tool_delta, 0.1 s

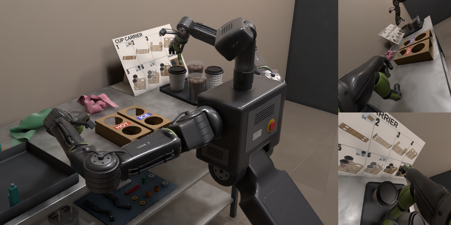R 31 670 1964, 0 100 0, -26 0 96, 96, tips 14 -34 109, 21 127 108, 4 127 111, -13 119 111, -31 108 99. L -304 730 1312, 6 93 37, -16 37 -91, 30, tips 16 -16 107, 16 -78 108, 6 -43 74, -10 -40 66, -21 -39 60. Base. Camera 842, 0 44 90, 100 0 0

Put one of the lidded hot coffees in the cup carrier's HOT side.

R500500500t500498497i501503498m500504498r501512494l502514488 L500500500t500500499i500500500m500500500r500500500l500500499 B500500500
